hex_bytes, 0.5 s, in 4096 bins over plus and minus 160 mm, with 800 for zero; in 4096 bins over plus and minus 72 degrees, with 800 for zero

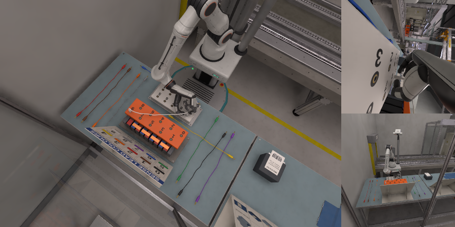R 156 1055 383, 13 50 -86, 99 -7 10, 13, tips 24 42 154, 25 91 157, 9 61 105, -14 57 91, -31 56 82. Base. Camera 1113, 5 94 35, 100 -5 0

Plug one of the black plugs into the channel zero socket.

7448B160683B89689DE75800800800800800800800800800800800812800800800800800800
